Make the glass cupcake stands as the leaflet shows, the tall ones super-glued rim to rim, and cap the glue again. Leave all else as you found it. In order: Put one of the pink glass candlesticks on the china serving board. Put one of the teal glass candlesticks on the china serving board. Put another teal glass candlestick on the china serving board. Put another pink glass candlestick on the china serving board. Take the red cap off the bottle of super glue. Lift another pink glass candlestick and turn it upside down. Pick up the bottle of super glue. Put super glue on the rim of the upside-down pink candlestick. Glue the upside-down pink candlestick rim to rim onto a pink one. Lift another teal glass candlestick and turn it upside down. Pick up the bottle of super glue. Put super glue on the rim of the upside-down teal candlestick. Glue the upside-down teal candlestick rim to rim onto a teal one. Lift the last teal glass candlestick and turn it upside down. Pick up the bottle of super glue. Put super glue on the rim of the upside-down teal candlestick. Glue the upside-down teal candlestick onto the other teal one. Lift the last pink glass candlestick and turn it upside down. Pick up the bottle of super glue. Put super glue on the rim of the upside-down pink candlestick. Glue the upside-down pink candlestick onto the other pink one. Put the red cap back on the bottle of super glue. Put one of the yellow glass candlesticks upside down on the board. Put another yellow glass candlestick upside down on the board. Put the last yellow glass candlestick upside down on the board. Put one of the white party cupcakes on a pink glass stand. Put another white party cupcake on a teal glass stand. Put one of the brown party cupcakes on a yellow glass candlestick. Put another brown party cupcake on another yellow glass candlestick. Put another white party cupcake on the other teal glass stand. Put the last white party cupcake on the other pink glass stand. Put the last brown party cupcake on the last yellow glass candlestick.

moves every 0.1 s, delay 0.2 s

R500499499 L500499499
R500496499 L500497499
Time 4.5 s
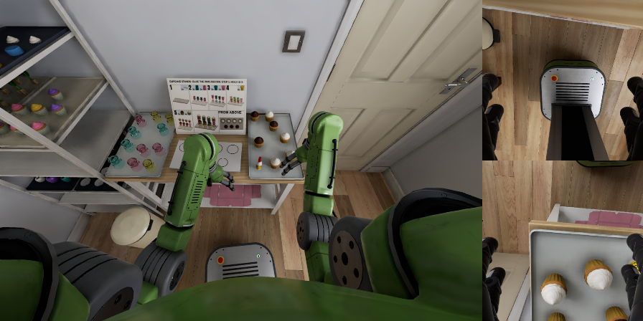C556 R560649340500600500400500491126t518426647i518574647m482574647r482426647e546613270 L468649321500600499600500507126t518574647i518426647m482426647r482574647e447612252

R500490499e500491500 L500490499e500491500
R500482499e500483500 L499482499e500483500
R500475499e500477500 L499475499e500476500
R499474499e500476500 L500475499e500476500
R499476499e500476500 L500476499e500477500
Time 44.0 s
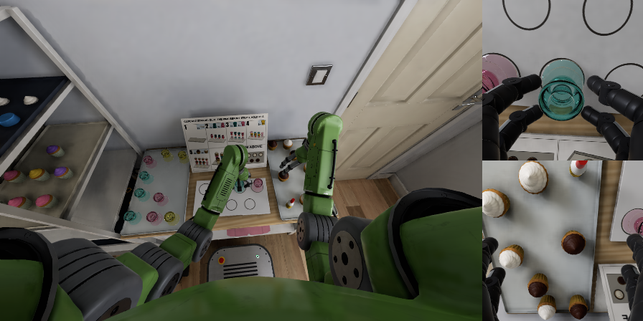C557 R564650336500600499401500490126t518426647i518574647m482574647r482426647e551614265 L498681333504600504400505492053t519535646i518466646m482465646r482534646e462637263

Lm500503500
Lt500499500
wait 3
L499497499
L499494499
L499488499
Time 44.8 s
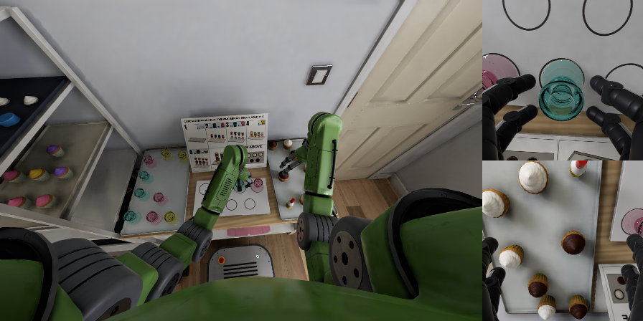C557 R564650336500600499401500490126t518426647i518574647m482574647r482426647e551614265 L498681333504600504400505492054t519535647i518465646m482465646r482535646e462637263

L498484498
L494481499
L487481500
L477484501
L467489502499500501500
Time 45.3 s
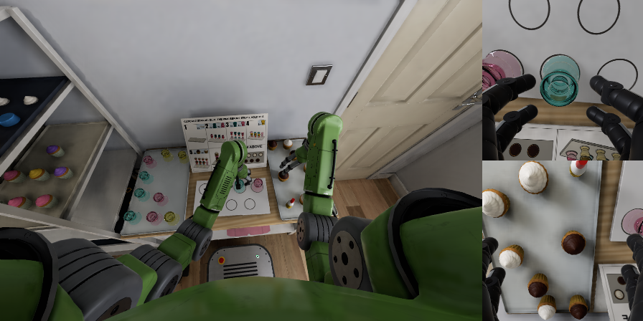C557 R564650336500600499401500490126t518426647i518574647m482574647r482426647e551614265 L496673333504600504400505492054t519535647i518465646m482465646r482535646e462636264

L457493503498500502500
L451494503
L449495503499500502500
L449495504499500502500
L449495505499500502500
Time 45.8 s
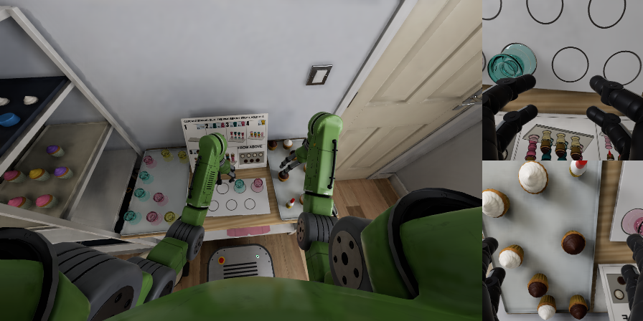C557 R564650336500600499401500490126t518426647i518574647m482574647r482426647e551614265 L473669334503600502400503492054t519535647i518465646m482465646r482535646e455634263

L448495504499500502500
L448496504
L448498504
L448499505
L448500505
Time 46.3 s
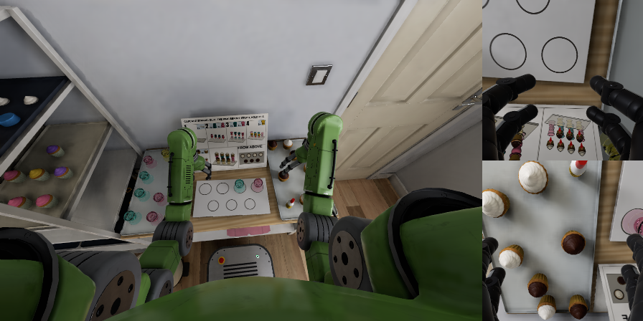C557 R564650336500600499401500490126t518426647i518574647m482574647r482426647e551614265 L446667337501600501400501492054t519535647i518465646m482465646r482535646e448630265

L448500505
L448500504
L448500504
L449500504
L450499505
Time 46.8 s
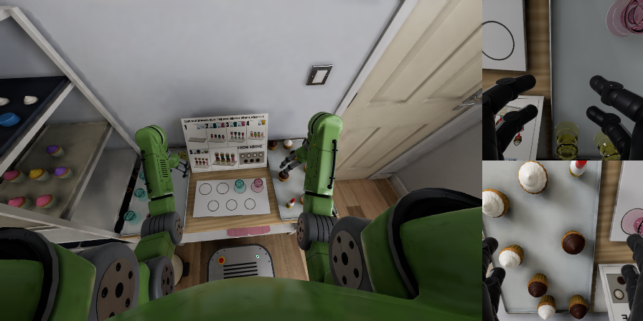C557 R564649336500600499401500490126t518426647i518574647m482574647r482426647e551614265 L416667340502600501400502492054t519535647i518465646m482465646r482535646e439628270

L451499505
L450499505
L450499505
L452501505
L456503505
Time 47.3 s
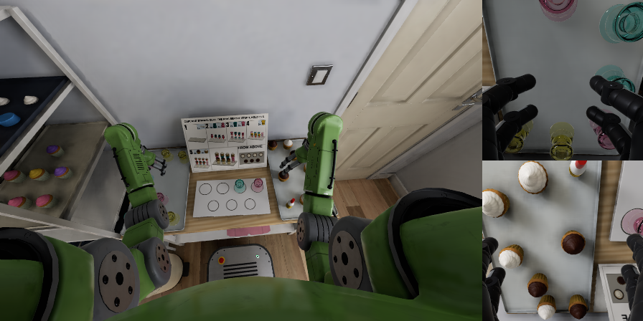C557 R564649336500600499401500490126t518426647i518574647m482574647r482426647e551614265 L392668343501600500400502492054t519535647i518465646m482465646r482535646e427624278

L465507504
L476511503501499502500
L488513501
L497512500
L501510499
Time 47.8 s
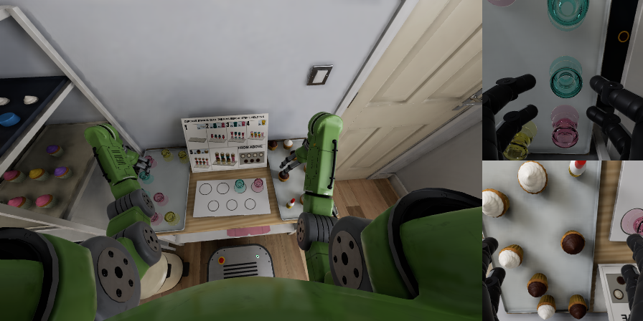C557 R564649336500600499401500490126t518426647i518574647m482574647r482426647e552614265 L376672345501600501400501492054t519535647i518465646m482465646r482535646e418620282

L502506499
L501503499500500500500
hold
hold
hold
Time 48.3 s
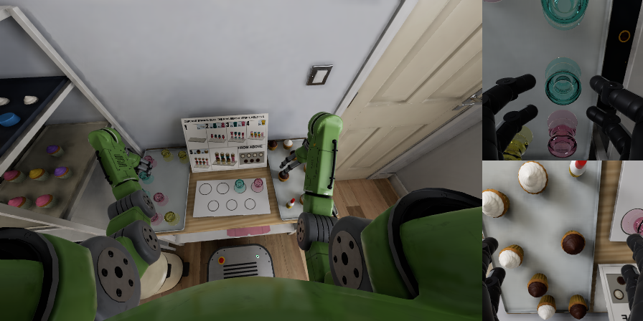C557 R564649336500600499401500490126t518426647i518574647m482574647r482426647e552614265 L375676345500600501400500491054t519535647i518465646m482465646r482535646e418621282

hold
L502499499
L503499499
hold
hold
hold
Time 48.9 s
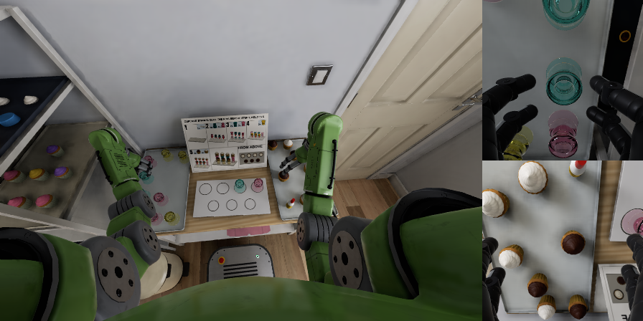C557 R564649336500600499401500490126t518426647i518574647m482574647r482426647e552614265 L376676345500600501400500492054t519535647i518465646m482465646r482535646e419621282

hold
L501501500
L501504500
L501508499
L501510499
L500512499
L500511499
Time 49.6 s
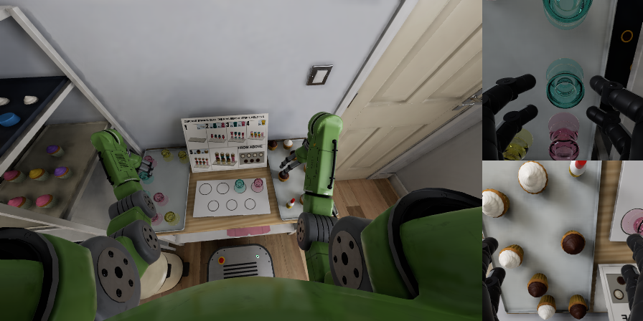C557 R564649336500600499401500490126t518426647i518574647m482574647r482426647e552614265 L376679345500600501400500492054t519535647i518465646m482465646r482535646e419622282

L500508499
L501505500
L501503500
hold
hold
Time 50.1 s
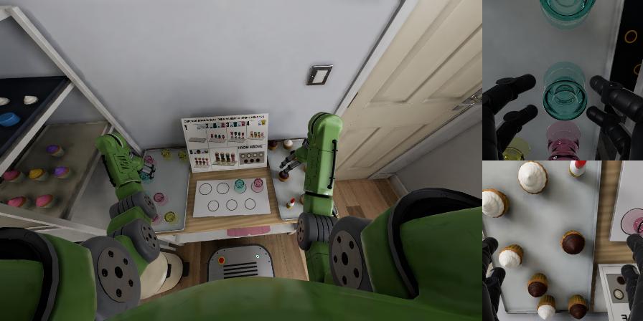C557 R564649336500600499401500490126t518426647i518574647m482574647r482426647e552614265 L376684345500600501400500492054t519535647i518465646m482465646r482535646e419622282

hold
Lt500495500i500505500m500505500r500495500
hold
Lt500495500i500505500m500505500r500495500
Lt500495500i500505500m500505500r500495500
Lt500495500i500505500m500505500r500495500
Lt500495500i500505500m500505500r500495500
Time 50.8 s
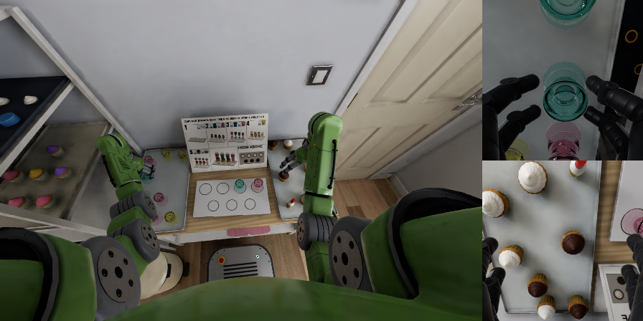C557 R564649336500600499401500490126t518426647i518574647m482574647r482426647e552614265 L376684345500600501400500492045t519530647i518469646m482469646r482530646e419622282

Lt500495500i500505500m500505500r500495500
Lt500495500i500505500m500505500r500495500
Lt500495500i500505500m500505500r500495500
Lt499500500i500505500m500505500r500495500
Lt500501500i500505500m500505500r500495500
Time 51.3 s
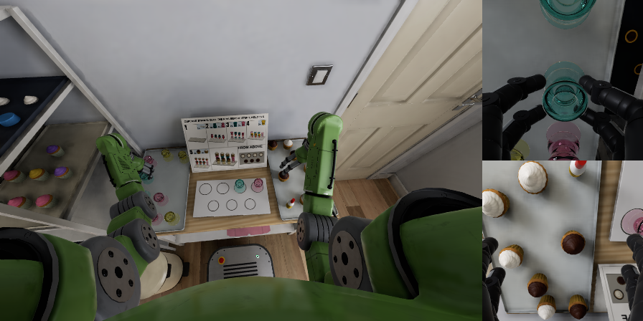C557 R564649336500600499401500490126t518426647i518574647m482574647r482426647e552614265 L376684345500600501400500492030t519522647i518477646m482477646r482523646e419622282

Lt500502500i500505500m500505500r500495500
Li500505500m500505500r500495500
Li500501500m500505500r500500499
Li500499500m500505500r500501500
Lt500498499i500502499m500501499r500497499
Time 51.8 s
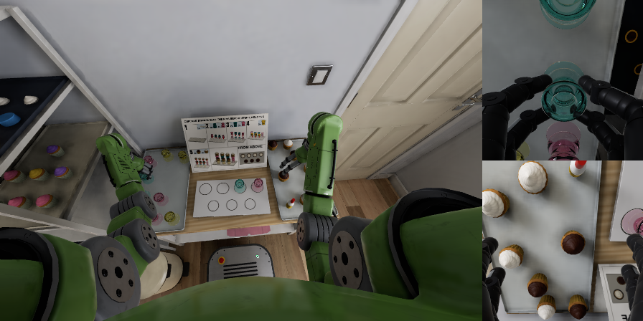C557 R564649336500600499401500490126t518426647i518574647m482574647r482426647e552614265 L376684345500600501400500491025t519523647i518482647m482484647r482518647e419622282

L500499499t500493498i500510497m500508497r500489497
Lt500488496i500517493m500515493r500482493
Lt500488496i500518493m500517493r500481493
Li500519493m500517493
Li500519492
Lt499493498i500517494m500513495r500486495
Li500516494m500512495
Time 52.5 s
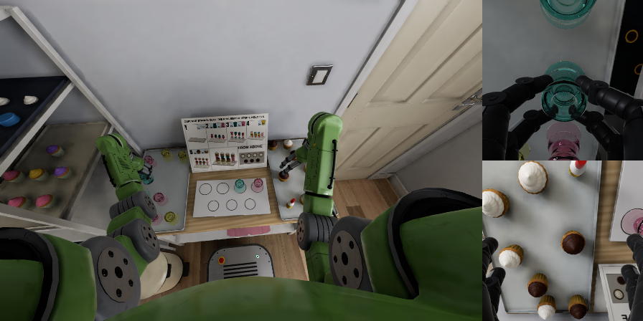C557 R564649336500600499401500490126t518426647i518574647m482574647r482426647e552614265 L376684345500600501400501492021t519519646i518483646m482487646r482516646e419622282

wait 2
L500497499
L500494498
L501490499
L501486499
L502482499
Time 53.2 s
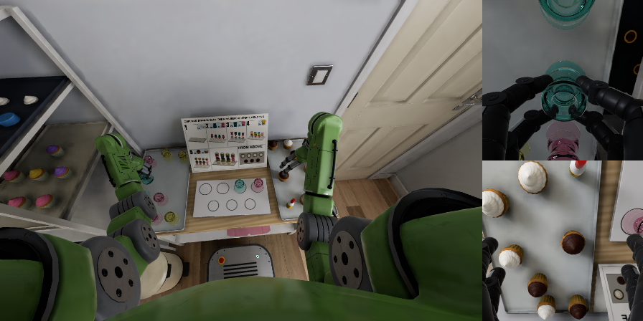C557 R564649336500600499401500490126t518426647i518574647m482574647r482426647e552614265 L376682345500600501400500491021t519520646i518483646m482487646r482516646e419622281

L503480498i500517493m500513494r500485494
L509480498t500491497i500519492m500515493r500483493
L517484497t500490496i500521491m500517492r500481492
L527488495i500522491r500480492
L535491494t499490497m500517492
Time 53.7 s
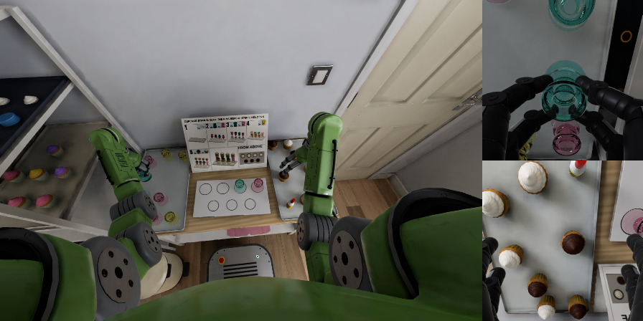C557 R564649336500600499401500490126t518426647i518574647m482574647r482426647e552614265 L381673344500600501400500491020t519519645i518483646m482487646r482516646e421622280

L541491492t499490497i500521491
L544490491
L545492491
L544494492
L545495492
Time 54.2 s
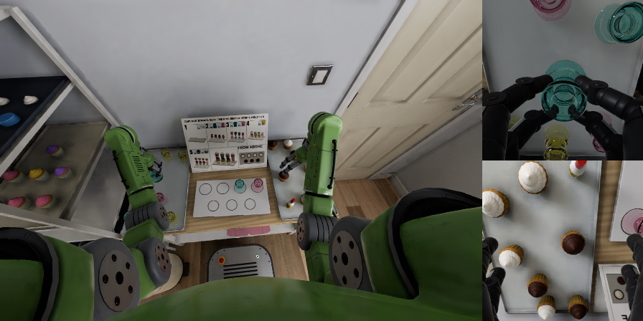C557 R564649336500600499401500490126t518426647i518574647m482574647r482426647e552614265 L400669341500600501400500492020t519519646i518483646m482487646r482516646e432627274

L546495492
L547496492
L547498493
L548500493
L549501493
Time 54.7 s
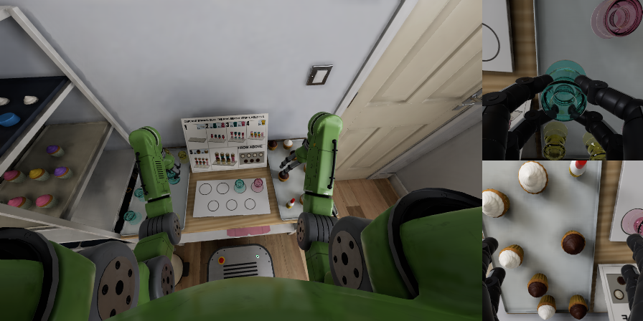C557 R564649336500600499401500490126t518426647i518574647m482574647r482426647e551614265 L424667337500600501400500491020t519519646i518483646m482487646r482515646e442630267

L549500493
L548499492
L548500492
L549501493
L548503494
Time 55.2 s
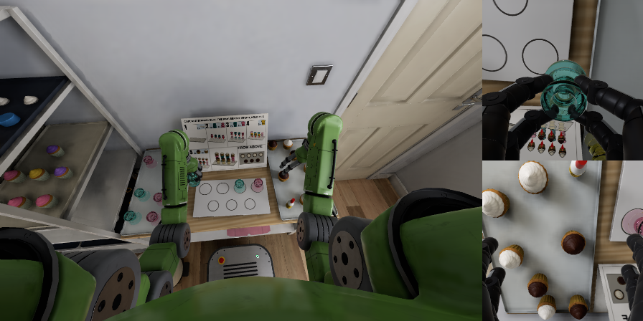C557 R564649336500600499401500490126t518426647i518574647m482574647r482426647e551614265 L452668333499600501400500491020t519519646i518483646m482487646r482515646e449632262

L546504495
L542506495
L535508495
L525512497
L516514499
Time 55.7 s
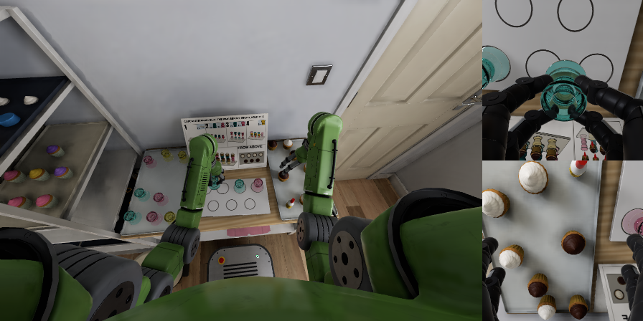C557 R564650336500600499401500490126t518426647i518574647m482574647r482426647e551614265 L472671331499600501400499491020t519519646i518483646m482487646r482515646e455634261

L508512499t499491497i501522490m501517492r501481491
L503510499
L500506499
L500503500
hold
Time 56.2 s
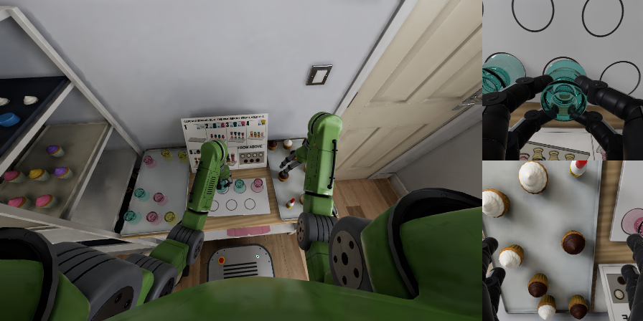C557 R564650336500600499401500490126t518426647i518574647m482574647r482426647e551614265 L477677331500600501400500492020t519519646i518483646m482487646r482515646e456638261

L499500499
hold
hold
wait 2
L499499499i501522490m501516493r501481492
hold
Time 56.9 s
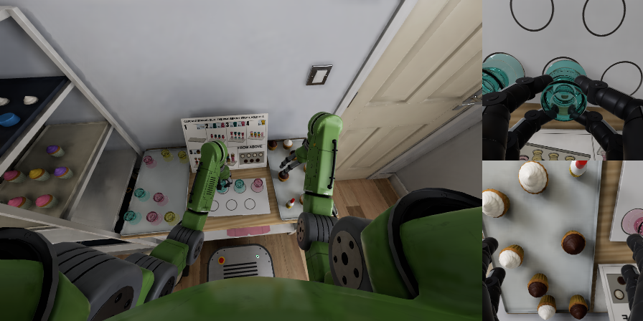C557 R564650336500600499401500490126t518426647i518574647m482574647r482426647e551614265 L477678331500600501400500491020t519519646i518483646m482487646r482515646e456638261

hold
L499499499
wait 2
L500500499
L500501499501500499500
L499502500502500497500
L498503500503500496500i501522489m501516492r501481491
L499503499502500496500i501522489m501516492r501481491
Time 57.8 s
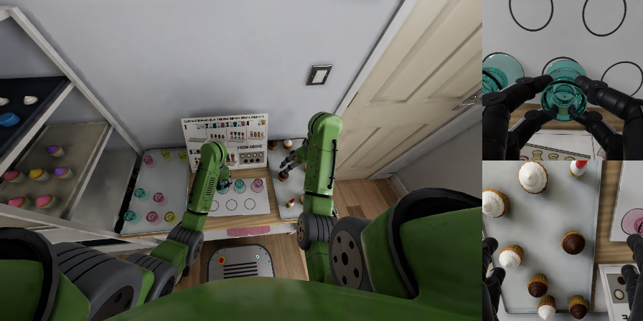C557 R564650336500600499401500490126t518426647i518574647m482574647r482426647e551614265 L477678332502600502400502492020t519519646i518483646m482487646r482515646e456638260

L500503499502500497500i501522490m501516493r501481492
L500503499i501522490m501516493r501481492
L499502499i501522490m501516493r501481492
L499502499i501522490m501516493r501481492
L500503499i501523490m501516493r501481492
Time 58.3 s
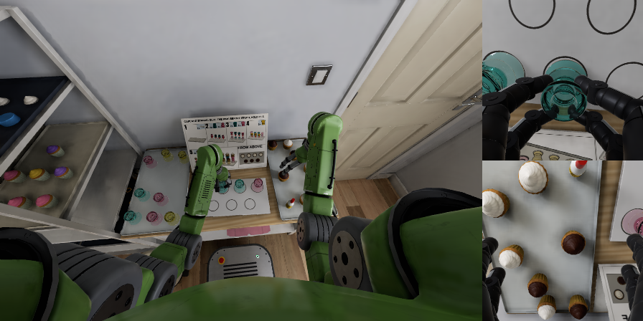C557 R564649336500600499401500490126t518426647i518574647m482574647r482426647e551614265 L477680332506600505401507492020t519519646i518483646m482488646r482515646e455640258

L500503499i501523490m501516493r501481492
L500502499i501523490m501516493r501481492
L499502499i501523490m501516493r501481492
L500499499i501522490m501516493r501481492
L499499499i501522490m501516493r501481492
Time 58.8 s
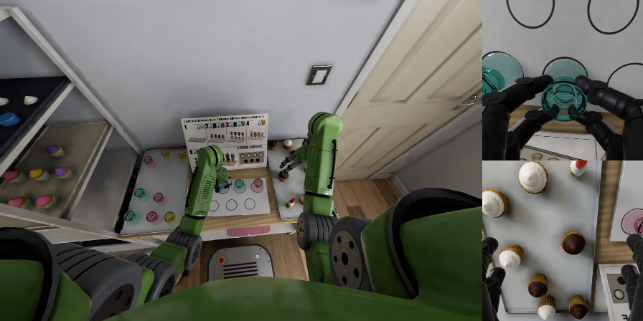C557 R564650336500600499401500490126t518426647i518574647m482574647r482426647e551614265 L477682332506600505401507492020t519519645i518483646m482488646r482515646e455640258

Li501523490m501516493r501481492
Li501523490m501516493r501481492
Li501523490m501516493r501481492
Lt499492497i501523489m502515492r501481491
Lt499493498i501520491m501514493r501482492
Lt500497499i501510496m501506497r501492497
Lt500501500i500499500m500500501r500501500
Lm500499500
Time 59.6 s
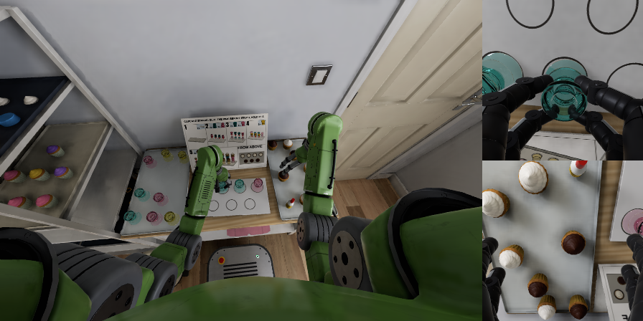C557 R564650336500600499401500490126t518426647i518574647m482574647r482426647e551614265 L476682332506600505401506492022t519520646i518482646m482486647r482516646e455640258

Lt500502500i500498500m500498500r500502500
Lt500502500i500497500m500498499r500502500
Lt500504500i500495500m500496500r500504500
Lt499511500i500488500m500484500r500514500
Lt499516501i500485501m500478500r500520500
Lt499511501m500483500r500515500
Lt500504500i500493500m500492500r500507500
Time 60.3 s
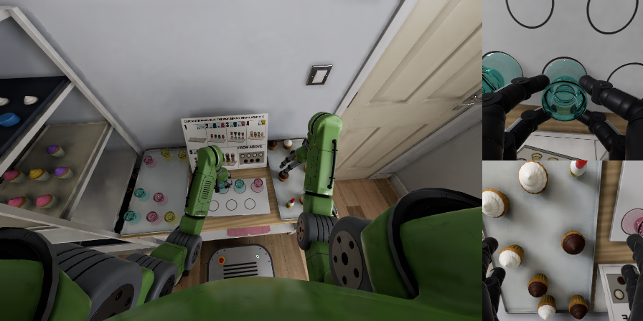C557 R564649336500600499401500490126t518426647i518574647m482574647r482426647e551614265 L476681332506600505401506492038t519528646i518475646m482477647r482524646e455640258

Lt500499500m500498500
Lt500499500
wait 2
L500497499
L500493500
L500488499
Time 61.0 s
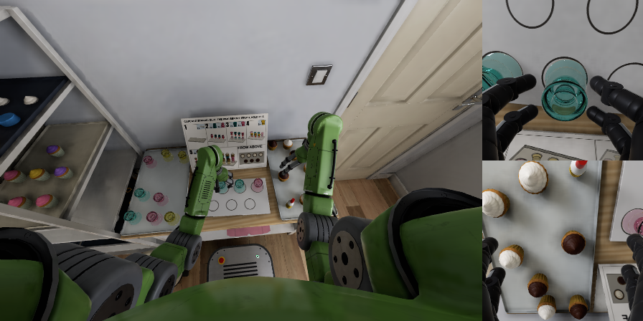C557 R564650336500600499401500490126t518426647i518574647m482574647r482426647e551614265 L476681332506600505401506492054t518535647i518465646m482465647r482535646e455640258

L498483498
L493480499
L485479501
L473482502499500501500
L462486504
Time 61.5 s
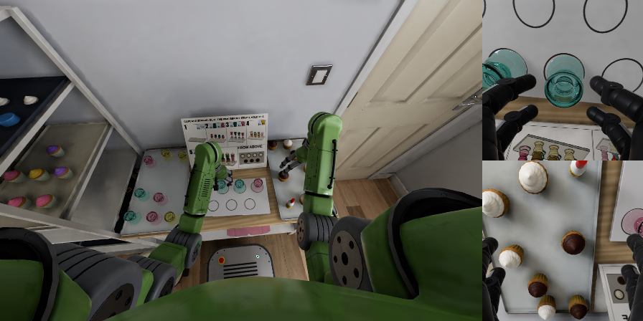C557 R564650336500600499401500490126t518426647i518574647m482574647r482426647e551614265 L475674332506600505401507492054t518535647i518465646m482465647r482535646e454638259

L453490505498500502500
L448491505
L447491504499500503500
L447491504499500503500
L447491505499500503500
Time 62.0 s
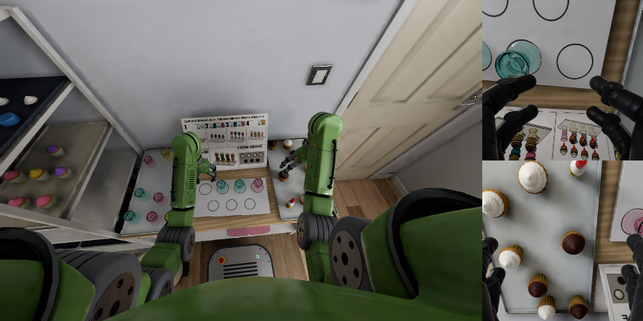C557 R564650336500600499401500490126t518426647i518574647m482574647r482426647e551614265 L452667335504600503400505492054t518535647i518465646m482465647r482535646e449633262

L447491507499500502500
L449492511499500502500
L451492514
L454493519500500502500
L456494523
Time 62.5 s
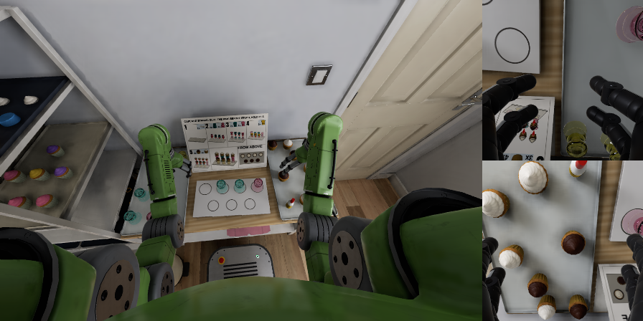C557 R564649336500600499401500490126t518426647i518574647m482574647r482426647e551614265 L422663340502600501400502492054t518535647i518465646m482465647r482535646e440626271

L457494527
L457494528
L457494529
L456494529
L456494527
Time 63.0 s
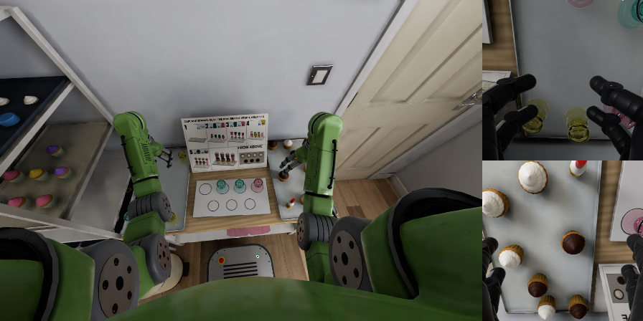C557 R564649336500600500401500490126t518426647i518574647m482574647r482426647e551614265 L401661352501600500400501492054t518535647i518465646m482465647r482535646e427618287

L456495526
L461496524
L468496521
L477496515
L487496510
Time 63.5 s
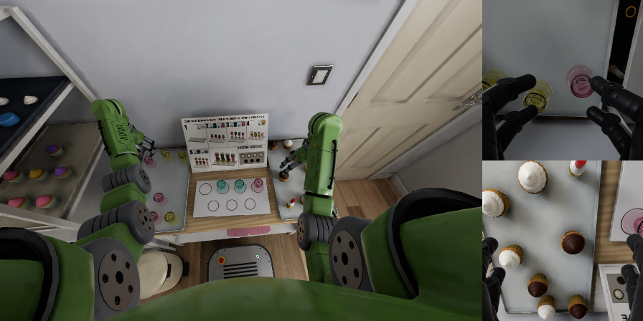C557 R564649336500600500401500490126t518426647i518574647m482574647r482426647e552614265 L378659365501600499400501492054t518535647i518465646m482465647r482535646e414601300

L495498505
hold
hold
hold
hold
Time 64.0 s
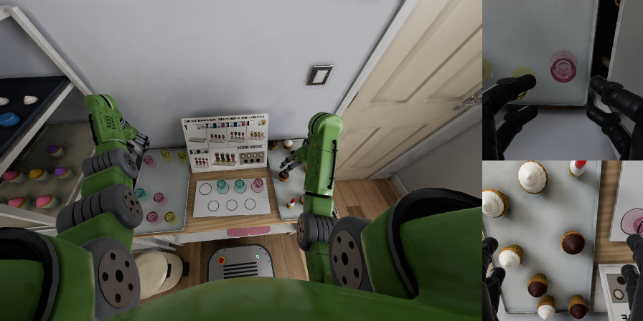C557 R564649335500600499401500490126t518426647i518574647m482574647r482426647e552614264 L373658369500600500400500492054t518535647i518465646m482465647r482535646e411595303

hold
L503498499
hold
L502498498
hold
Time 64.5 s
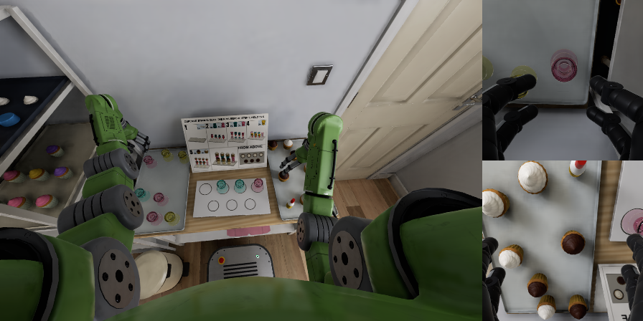C557 R564649335500600499401500490126t518426647i518574647m482574647r482426647e552614265 L373658370500600501400500492054t518535647i518465646m482465647r482535646e412595303

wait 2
R501504499e500505502 L501504499e500503501
R501513499e500513502 L501512499e500511501
R501521499e500521501 L501520498e500518501
R500526499e500525501 L501524499e500520501
R500526499e500526501 L501525499e500521501
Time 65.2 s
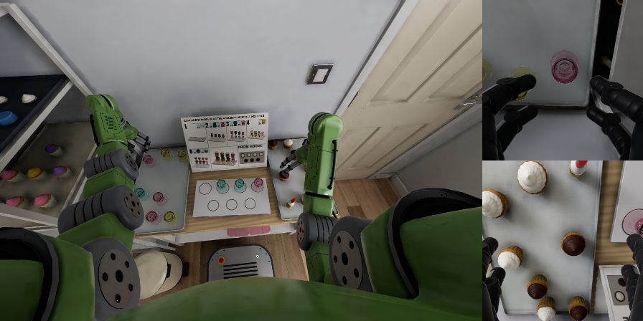C557 R565653339500600499400500491126t518426647i518574647m482574647r482426647e551619268 L374662375500600501400500493054t518535647i518465646m482465647r482535646e411600308

R501524499e500525501 L501524499e500522501
R501520499e500522502 L501520498e500522501
R501515499e500517502 L501514498e500520501
hold
hold
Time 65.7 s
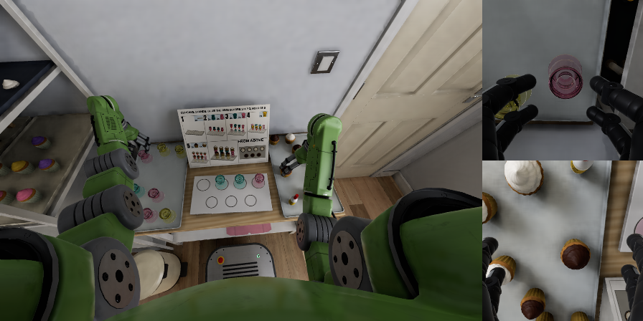C557 R565654339500600499401500490126t518426647i518574647m482574647r482426647e552619268 L374662373500600501400500492054t518535647i518465646m482465647r482535646e412600306

hold
hold
hold
L501501499
L500503499
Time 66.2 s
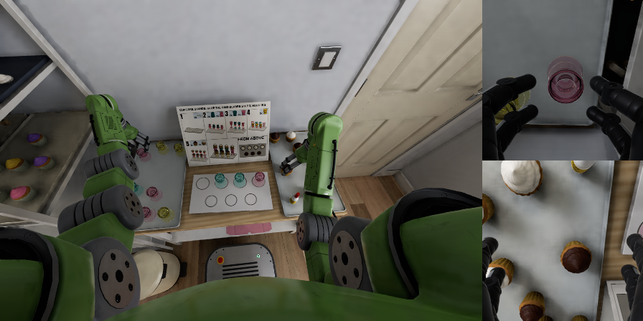C557 R565651335500600499401500489126t518426647i518574647m482574647r482426647e553615264 L374659367500600501400500491054t518535647i518465646m482465647r482535646e412597301

L500505499
L501506498
L501510498
L501512499
L500511499
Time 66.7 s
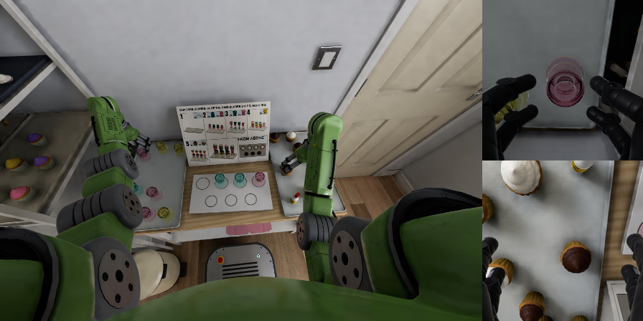C557 R565651335500600499401500489126t518426647i518574647m482574647r482426647e553615264 L373664367500600501400500491054t518535647i518465646m482465647r482535646e412597301

L500509498
L499505499
L500503499
hold
hold
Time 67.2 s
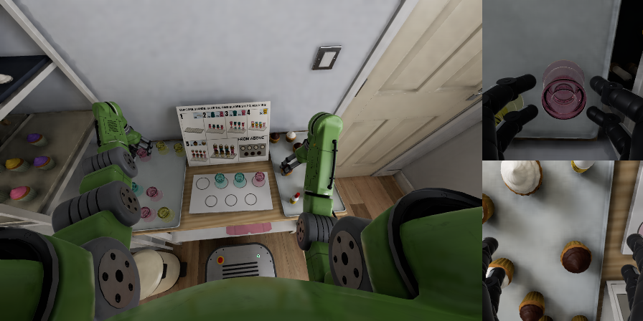C557 R565651335500600499401500489126t518426647i518574647m482574647r482426647e553615264 L373668367500600501400500491054t518535647i518465646m482465647r482535646e411595301

L501499498
hold
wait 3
L501498498
hold
hold
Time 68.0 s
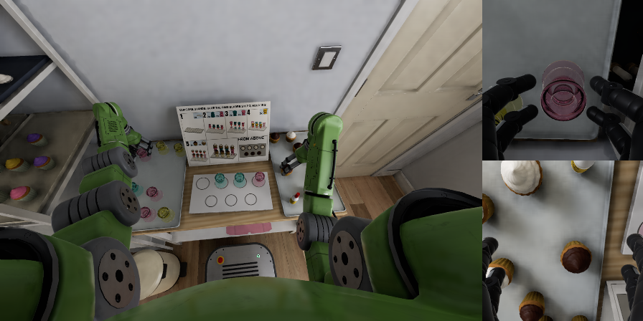C557 R565651335500600499401500489126t518426647i518574647m482574647r482426647e553615264 L373668367500600501400500491054t518535647i518465646m482465647r482535646e411596301

Lt500497500i500503500m500503500r500497500
Lt500495500i500505500m500505500r500495500
Lt500495500
Lt500495500i500505500m500505500r500495500
Lt500495500i500505500m500505500r500495500
Lt500495500i500505500m500505500r500495500
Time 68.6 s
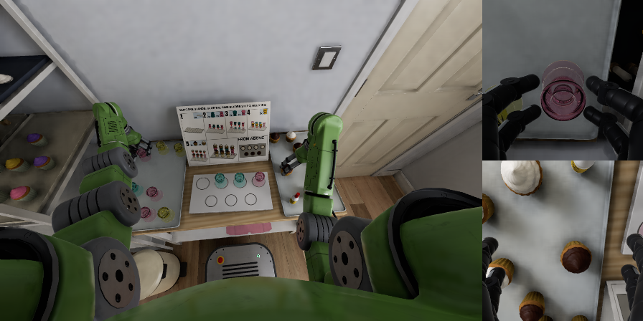C557 R565651335500600499401500489126t518426647i518574647m482574647r482426647e553615264 L373668367500600501400500491044t518530647i518470646m482470647r482531647e411596301

Lt500495500i500505500m500505500r500495500
Lt500495500i500505500m500505500r500495500
Lt500495500i500505500m500505500r500495500
Lt500499500i500505500m500505500r500495500
Lt500501500i500505500m500505500r500495500
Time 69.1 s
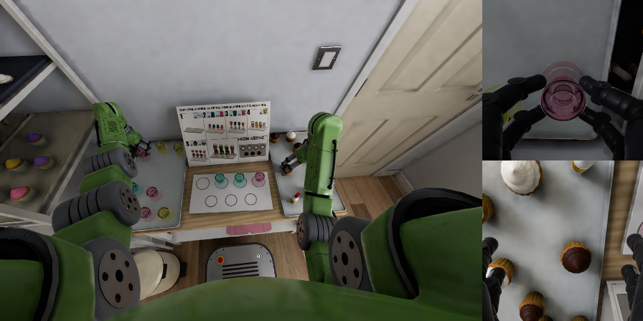C557 R565651335500600499401500489126t518426647i518574647m482574647r482426647e553615264 L373668367500600501400500491030t518523647i518477646m482477647r482523646e411596301

Li500505500m500505500r500495500
Li500499500m500505500r500495500
Lm500505500r500495500
Li500498500m500505500r500495500
Lm500505500r500500499
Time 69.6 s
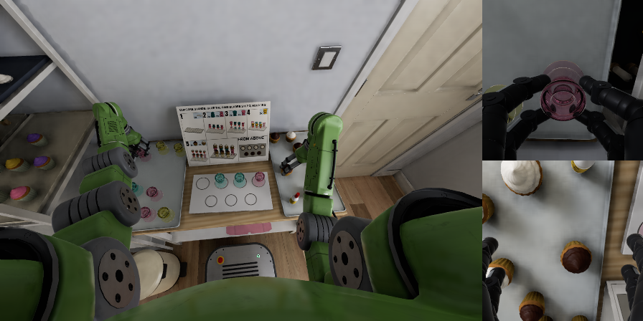C557 R565651335500600499401500489126t518426647i518574647m482574647r482426647e553615264 L373668367500600501400500491029t518524647i518479647m482484647r482517647e411596301

Lt500497499i500504499m500504499r500496499
Lt500493498i500510497m500508496r500491497
Lt500490497i500515495m500513494r500486495
Li500512496m500511495
Lt500491497i500513496m500512495r500488495
hold
